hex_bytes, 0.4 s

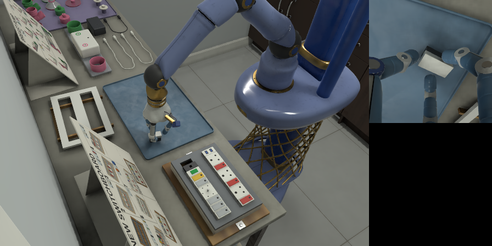R -54 883 752, 0 100 0, -96 0 -27, 35, tips 0 -25 147, 22 12 146, -22 13 146. Base. Camera 927, 3 74 67, 100 -5 0

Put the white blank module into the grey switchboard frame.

807804830800800800C1580080D7FF7F27FA80080E7FA800800800800
